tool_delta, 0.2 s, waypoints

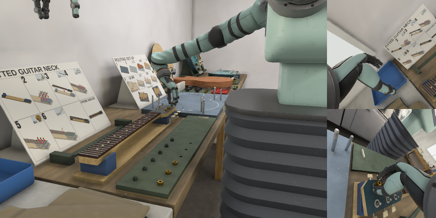R 37 261 1196, 0 100 0, 47 0 -88, 21, tips 13 22 105, 20 56 105, 5 56 105. L -227 -61 631, 0 100 0, 94 0 -34, 70, tips 12 2 105, 18 -80 105, 3 -81 105. Base. Camera 329, 0 24 97, 100 0 0

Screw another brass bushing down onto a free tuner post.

R500500499500500500499t500500500i500500500m500500500 Lt500500500i500500500m500500500 B500500500
